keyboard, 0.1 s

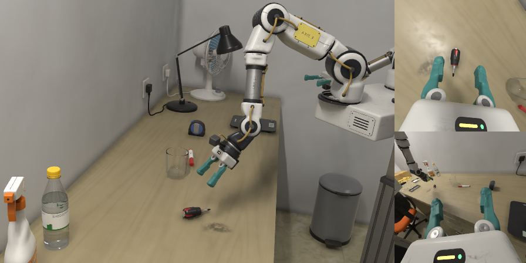R 514 390 1744, -93 7 -37, -37 -2 93, 72. L 72 563 1133, -59 77 -24, -42 -4 91, 58. Camera 691, 3 35 94, 100 -8 0

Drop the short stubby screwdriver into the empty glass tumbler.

L> f13 q2 l2
